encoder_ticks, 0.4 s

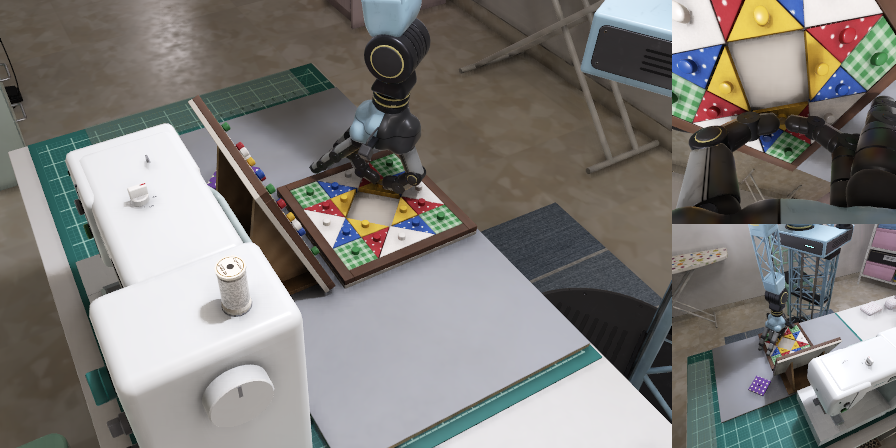R joints -21 62 2 127 16 -13 3, 481 177 45, 8 0 -100, 99 8 8, 6, tips 0 -18 158, 30 116 165, 0 12 161, -30 109 168. Torso joints 672. Camera 7 1019 863, 41 -60 -69, -84 -55 -2
1804,2753,2075,3488,2227,1896,2077,6,0,-18,158,30,116,165,0,12,161,-30,109,168,672

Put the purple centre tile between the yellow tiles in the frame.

1797,2731,2069,3489,2244,1918,2087,20,0,-25,158,30,122,160,0,21,161,-30,119,161,672
